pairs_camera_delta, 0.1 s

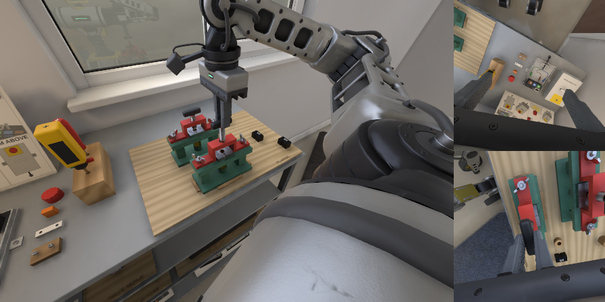R -10 -74 392, 0 73 69, -54 -58 61, 15. L -378 -85 -21, 0 72 69, -67 51 -53, 110. Base. Head -48 44. Camera 429, 0 -72 -69

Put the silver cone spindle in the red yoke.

R: position x=+1 y=+4 z=+3 rotation rx=+0.0 ry=+0.1 rz=+0.0 grip=-15 | L: position x=+0 y=+0 z=+0 | base forward=+0 left=+0 turn_left=+0.0
